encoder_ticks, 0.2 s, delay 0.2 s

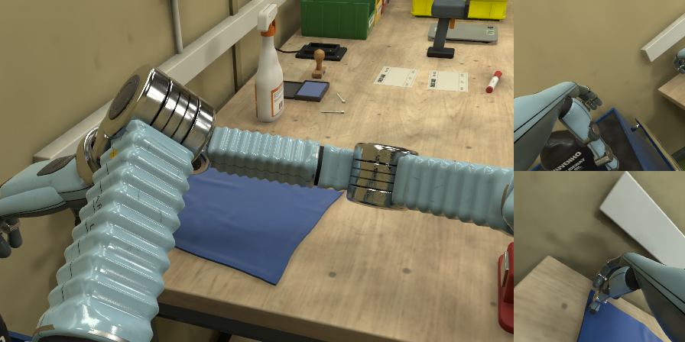R joints 62 48 -32 57 42 -54 26, 767 -341 17, 0 0 -100, 99 -16 0, 35, tips 16 64 127, 25 115 127, 6 115 127, -11 116 122, -27 119 106. L joints 93 37 -49 96 47 -98 66, 618 -16 229, 0 0 -100, -100 0 0, 108, tips 16 -23 126, 25 -155 127, 6 -155 127, -11 -156 122, -28 -156 103. Torso joints 354. Camera 234 366 605, 31 -81 -50, -94 -34 -4
2752,2593,1682,2698,2529,1438,2339,35,16,64,127,25,115,127,6,115,127,-11,116,122,-27,119,106,3110,2464,1489,3136,2587,932,2799,108,16,-23,126,25,-155,127,6,-155,127,-11,-156,122,-28,-156,103,354

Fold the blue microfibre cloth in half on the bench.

2744,2597,1682,2709,2527,1438,2345,30,17,67,126,25,112,127,6,113,127,-11,111,122,-27,114,106,3111,2464,1489,3133,2587,933,2796,108,16,-23,126,25,-155,127,6,-155,127,-11,-156,122,-28,-156,103,353
